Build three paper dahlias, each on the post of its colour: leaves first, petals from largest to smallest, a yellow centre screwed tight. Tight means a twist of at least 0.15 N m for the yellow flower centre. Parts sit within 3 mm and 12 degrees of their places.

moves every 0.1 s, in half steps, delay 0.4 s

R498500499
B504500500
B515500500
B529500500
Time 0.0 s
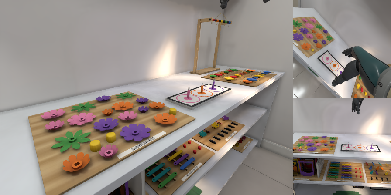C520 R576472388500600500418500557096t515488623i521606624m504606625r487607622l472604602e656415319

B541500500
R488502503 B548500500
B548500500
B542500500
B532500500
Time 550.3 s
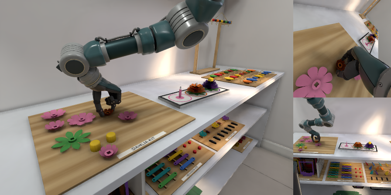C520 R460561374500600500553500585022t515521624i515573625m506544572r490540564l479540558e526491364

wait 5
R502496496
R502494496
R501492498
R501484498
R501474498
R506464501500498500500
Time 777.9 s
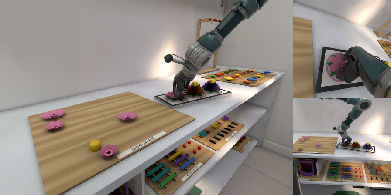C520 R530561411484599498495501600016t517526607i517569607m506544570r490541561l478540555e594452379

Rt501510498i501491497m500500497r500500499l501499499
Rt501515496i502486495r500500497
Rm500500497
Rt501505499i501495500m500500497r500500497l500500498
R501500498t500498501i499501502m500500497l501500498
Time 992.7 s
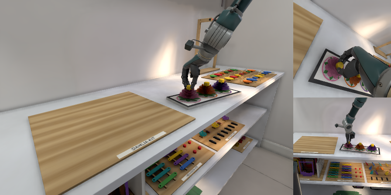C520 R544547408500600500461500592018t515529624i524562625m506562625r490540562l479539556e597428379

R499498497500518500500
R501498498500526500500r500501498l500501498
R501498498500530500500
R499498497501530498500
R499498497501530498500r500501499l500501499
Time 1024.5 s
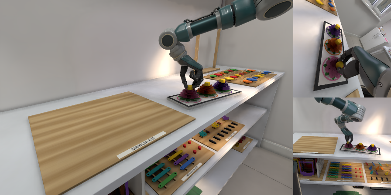C520 R544547408500600500600500505016t515531624i524563625m505561624r490543555l477541551e588472374

R502506495500516500500
R502506495500516500500
R502504495500514500500
R501504494500514500500
R501504494500512500500
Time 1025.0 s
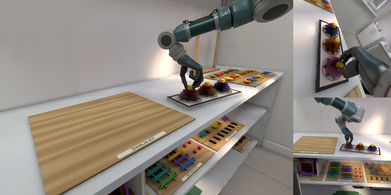C520 R545548408500600500600500495016t515531624i525563625m505561624r490543555l477541551e587473373

R502506495499510502500
hold
R501504494498502499500
Ri496482493m501490496
hold
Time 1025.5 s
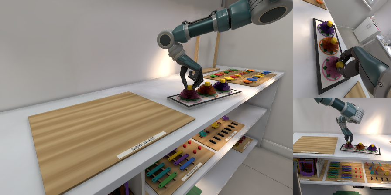C520 R545548408500600501599500483016t514531624i525562625m505561624r490543555l477541551e586475373

Rt508526490i496484494m500491496
Rt503511497i498493498m500496498
R502502495t500499500i501500500m499500500
Ri501501500m500501500
R500500496t499497500i501503500m500503500
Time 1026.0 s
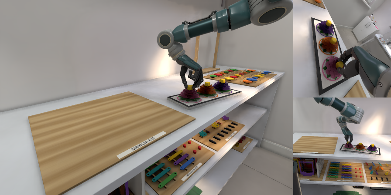C520 R545548408500600500598500482017t514531624i524562625m506562625r490543555l478541551e586475373

Rt499497500i500504500m500504500l501500500
Rt499494500i500506500m500505500l501500501
R499496497t500487501i500510501m500511501r500498505l501499504
R499494497t500484501i500514501m501514501r500497506
R501490498t500485501i499514501m501510501r500498507l502499504
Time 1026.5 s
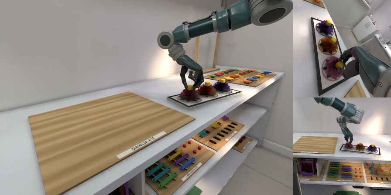C520 R545548408500600500598500481020t515529623i525564625m505564624r490543556l477541551e586475373

R502484496t500496500i499505500m501503500r500499506l501499504
R502476496t500502500i499499500l501499504
R501470498m500499500l501499503
R501470498i500498500r500500501
R501474498l500500501
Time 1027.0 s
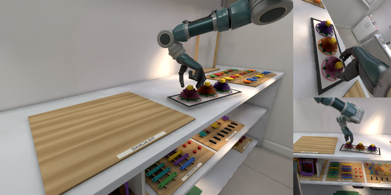C520 R545546408500600499598500481050t515514624i524580626m506577625r490541563l478540556e587475373

R501482498l500500501
R501486498
hold
hold
hold
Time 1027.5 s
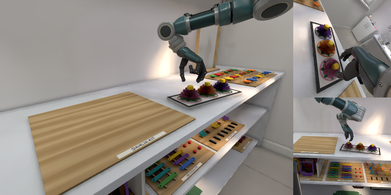C520 R545539408500600500598500481045t515517624i524577626m506576625r490540566l479539559e588471374

R499500497500496500500t500504500i500495500m500496500
R499502497500490500500t500505500
R501506498502480501500t500501500i500499500m500499500
R501508498502470501500t501509499i499496499m500496499r500500499l500500499
R501510498500466500500t500501500i500499500m500499500r500500501l501500500
R501510498500466500500t500505499i500496499m500497499r499500500
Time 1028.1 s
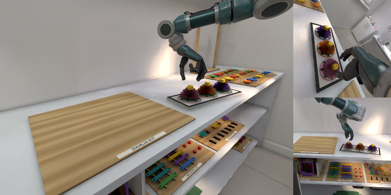C520 R545539408500600499599500483041t515518624i524574626m506574625r490540566l479539560e588471374

R501510498500466500500t500498500i500501500m500501500r500500501
R501510498500468500500i500501500
R501510498500468500500m500501501
R501510498502466501500
R501510498502466501500
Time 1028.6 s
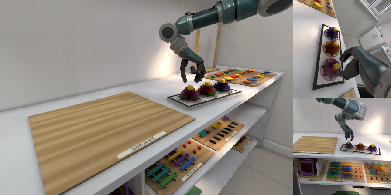C520 R545541408500600500599500511032t515524624i524570625m506571624r490540566l479539560e591468374

R501510498500466500500
R499510497500466500500
R500510496500468500500
R500506496500476500500
R500504496500486500500
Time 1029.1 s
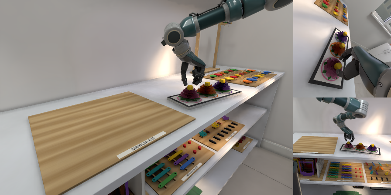C520 R545544408500600500592500538035t515522624i524572625m506572625r490540566l479539560e593464375

hold
R501500498
hold
hold
Rt500502501i500498500m500497500
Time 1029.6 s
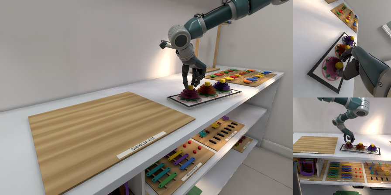C520 R545547408501600500580500559035t515522624i524572625m506572625r490540566l479539560e595461375

Rt500504501i500495500m500495500
Rm500495500
Rt500505500i500495500m500495500
Rt500506500i500495500m500495500
Ri500495500m500495500
Rt499500500i500495500m500495500
Rt501512496i499495498m500495497r500500499l500500499
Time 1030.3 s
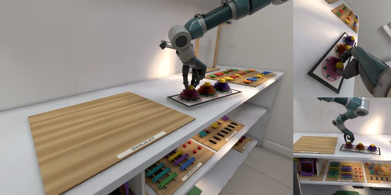C520 R545547408500600500580500560027t515526625i524567625m506567625r490540566l479539560e595461375

R501500498t502524491i498490496m500490495r500500497l500500498
Rt504534485i498486494m499486492l500500497
R501498498t503532487m499486494r500500497
Ri498485495r500500497l501500497
Rm500486494
Rr500500497l501501498
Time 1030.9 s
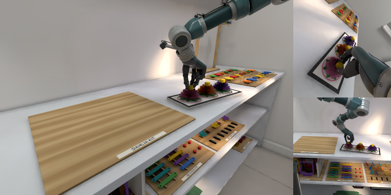C520 R545547408500600500580500560019t516529624i524563625m506563625r490540565l479539559e595461375

Rt502528489i497487496m500487495r500500497l500500498
Rt502527490i497488496m500488495l500500498
Rr499501497l500500498
hold
hold
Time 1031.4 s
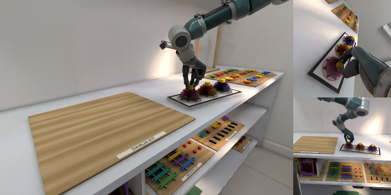C520 R545547408500600500580500560017t516530624i524563625m506563625r491540560l480540554e595461375

Rr500501499l500501499
hold
hold
R501500498r500501499l500501499
R501502498
R501504498
R501506498t502530488i498486495m499486494r499501499l500501500
Rt502531487i498485495
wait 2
R502506496500502500500
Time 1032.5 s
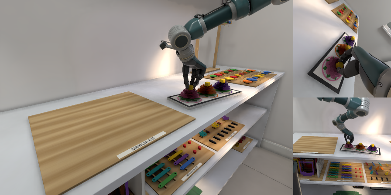C520 R545547408501600500580500560018t516530624i523563625m506563625r490542556l478541551e595461375

R502506496500506500500
R502504496500510500500
R502504496500514500500
R502506496500516500500
R502506496500516500500
R502506495499514502500
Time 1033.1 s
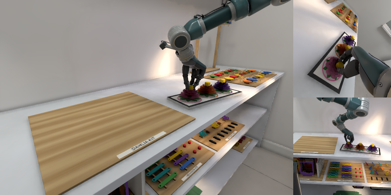C520 R545547408500600500582500557017t515531624i524562625m505562625r489543556l478542551e595462375

R502506495499514502500
R502504495498516499500t506531487
R501506494498516499500
R501506494500516500500
R503506493500514500500t509531487m500485493
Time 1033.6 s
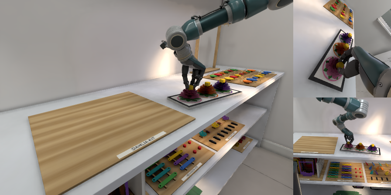C520 R545547409500600501589500545017t512531624i524561625m505563625r489543556l478542551e594465374

R503506493498514499500
R501506492498516499500
R501506494500516500500
R501506494500514500500t511531487i497486495
R501504492500510500500
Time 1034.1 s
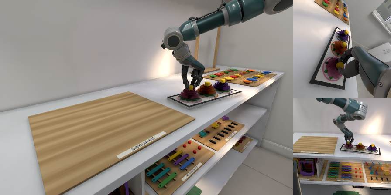C520 R545547409500600500594500533017t511531624i524561625m506563625r489543556l478542551e592468374

R501506492499508502500
R503506493497506501500
R501506494498506499500t513531487m500484493
R501506494498506499500
R501506494500506500500
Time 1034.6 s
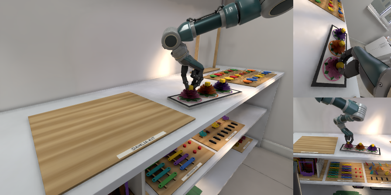C520 R545547408500600501597500523016t510531624i524561625m506564625r489543556l478542551e591470373

R501506494500506500500t514531486i497486494
R501506494500506500500
R501506494499508502500t515531486
hold
R501498498500498500500
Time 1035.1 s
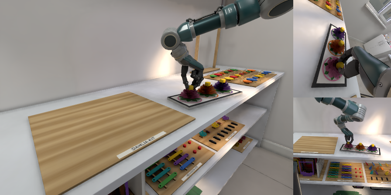C520 R545547408501600500598499519017t511531624i524561625m507564625r489543556l478542551e590471373

R501498498501496498500t516532486
hold
R500500496
Rt507530487i497484494m498483492
Rt496512496i499492498m499491496
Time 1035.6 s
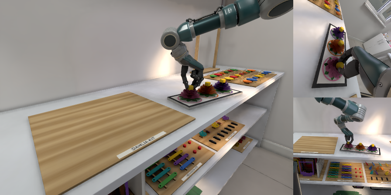C520 R545547409501600501598499519017t513531624i524561624m507564625r489543556l478542551e590471373

R497496497t494486505i501503501m501509504
R499494497t494483506i501505501m501513505
Rt493481505i501509501m501514504r500499502l500499501
R502498496t493482504i501511502m500512502r500500503
R500498496t491478502i500514501m500512501r500499504l501497503
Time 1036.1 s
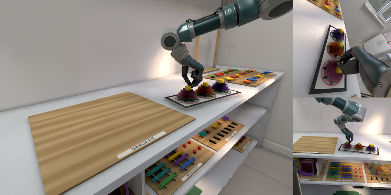C520 R545547408501600501598499519000t529549618i523556623m505551620r489543555l478542551e590471373

Rt490481501i500509501r501498507l501498506
Rt491485499i500506500r501498507l501498506
Rt493491499l500500505
Rt498501500r500500503
Rt502506501
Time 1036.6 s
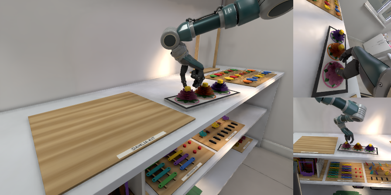C520 R545547408501600501598499519039t518518624i524572625m506573625r490541560l479539554e590471373

Rt503508501i500498500m500498500l500500501
R499498497500498500500t503504500i500499500m500499500
R496498494500496500500t502512498i499495499m500495498r500500498l500500499
R494496489500492500500t502522495i499490498m500490497r500500497l500500497
R493496486500490500500t502529493i499487498m500487496r500500497
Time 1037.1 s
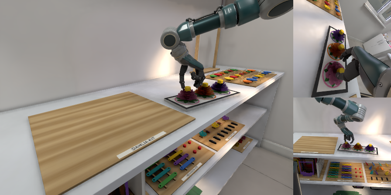C520 R545547408501600501598499519046t513514624i524574625m506574625r490540566l479539559e590471373

R493498486500490500500t501519495i499492498m500492498r500500497l501500497
R491500485500490500500t498486504i501508502m500508503r500500503l500500503
R491500485500488500500t496476506r500500502l500500502
R492500488500490500500t496473505l499500503
R493500490502494501500t499491501r500500501l500500501
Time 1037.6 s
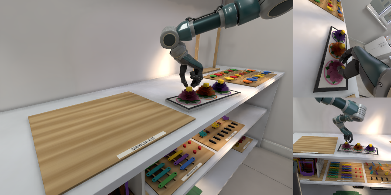C520 R543546406501600500597499525005t518541619i523561623m506561621r490540563l479539556e591471373

R496500494502496501500t500501499
Rt501505499
Rt501504500
hold
Rt500501500
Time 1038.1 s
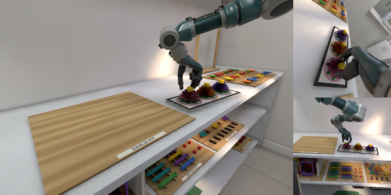C520 R541547404500600501595499532041t514516625i524572625m506572625r490540565l479539559e591471373

hold
R502500496
R503500493
R504498491
R505498489
R507498490
R506500492
hold
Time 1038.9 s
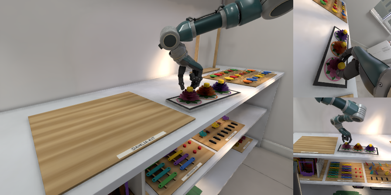C520 R542547404500600501594499533036t515521624i524572625m506572625r490540566l479539560e591471373

R502498495
hold
hold
hold
Rt500504500i500495500m500495500
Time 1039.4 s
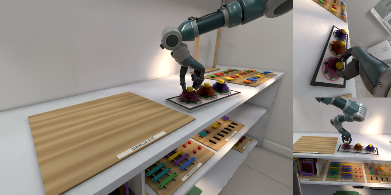C520 R543547402500600501594499533036t515521624i524572625m506572625r490540566l479539560e592470373

R499500497t500505500
Ri500495500m500495500
R501500498t500504500i500495500m500495500
Rt500504500i500495500m500495500
Rt500504500i500494500m500495500
Rt500504500i500499500m500495500
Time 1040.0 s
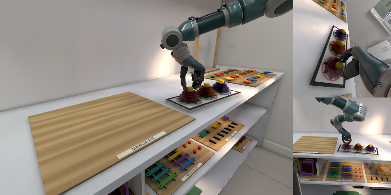C520 R543547402500600501594499533027t515525624i524567625m506567625r490540566l479539560e592470372

R499498497t501508498i499495498m500496498
Rt502521493i498490496m499491495r500500497l500500498
Rt503531487i497484494m499486492
Rt503530487m499485493r500500497l501500497
Rt503530487i498483494m500485493r500500497
Rl501501497
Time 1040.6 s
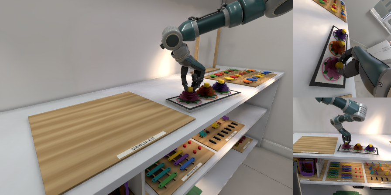C520 R543547402500600501594499533019t515529624i524563625m506563626r490540566l479539559e592470372

Rr500500497
Rr500500497l500500498
Rl500500498
Rr500501497l500500498
hold
hold
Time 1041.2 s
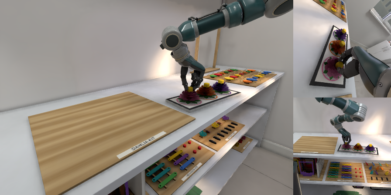C520 R543547402500600501595499533017t515531624i525562625m507562625r490540560l480540555e592470372

Rr499501499l500501499
hold
hold
Rr500502499l500501499
R501500498
R501504498
R501506498
R501506498
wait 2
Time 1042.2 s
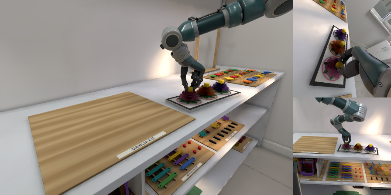C520 R543547402500600501595499533017t515530624i525562625m507562625r490543556l478542551e592470372

R501506498498502499500
R501506498498504499500
R500506496500508500500t504530488i496484494
R500504496500510500500
R500506496500510500500
R500506496500512500500
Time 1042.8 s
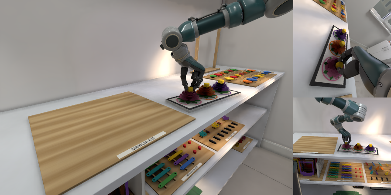C520 R543547402501600501595499532017t515530624i525562625m507562625r490543556l478542551e592471372

R500504496499512502500
R500504496497512501500t507530487
R501506494498512499500
R501506494500510500500
R501506494500508500500
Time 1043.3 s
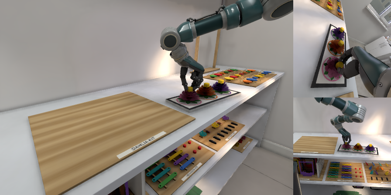C520 R543547402501600501597499523017t513530624i524562625m507562625r490543556l478542551e591473372

hold
hold
hold
R501504494498504499500t509530487
R501506494498508499500
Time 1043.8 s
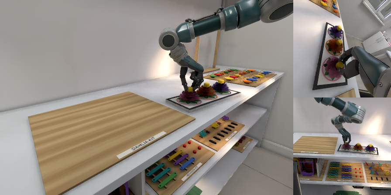C520 R543547402501600501599499515017t513531623i525562625m507562625r490543556l478542551e590474371

R501506494499512502500
R502506495499512502500
R502506495500510500500
hold
Rt511531487i496484494
hold
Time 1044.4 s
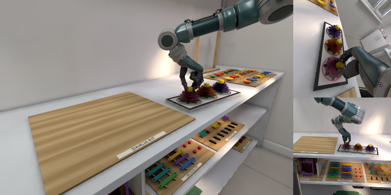C520 R543547402500600501600500509016t513531623i525562625m507562625r490543556l478542551e590475371

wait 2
R501506494498504499500
R501506494498508499500t512531487m499484493
R501506494497512501500
R501506494499514502500
R501506494500512500500
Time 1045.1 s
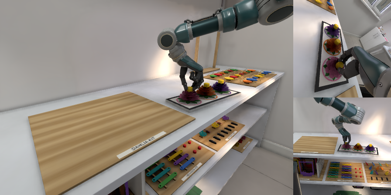C520 R543547402501600501600499506017t512531623i524561625m507562625r490543556l478542551e589476371

Rt514531487m498484493
hold
hold
R501504492t510519494i497490497m499490496
R501502492t502503500i500498500m501499500
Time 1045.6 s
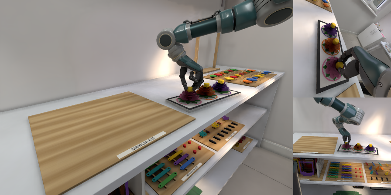C520 R543547402501600501600499498017t512531623i524561625m507562625r490543556l478542551e588477371

R502502495t500499500i500501500m501501500
R502502496t500499500i500502500m501502500
Rt499497500i500503500m500504500
Rt499497500i500503500m500504500l501500500
Rt500491500i500508500m500508500r500499503l501499503
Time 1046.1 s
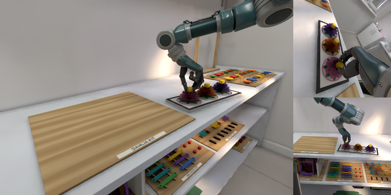C520 R543547402501600501600499498016t513531624i524561625m506561625r490543556l478542551e588477371

Rt501487500i500513500m500509500r500499505l502498505
Rt502485501m500509501l502498506
Rt503486501i499505500m500504500r499499505l502499505
Rt502498501i499500500l500500502
Rt501503500l500500502
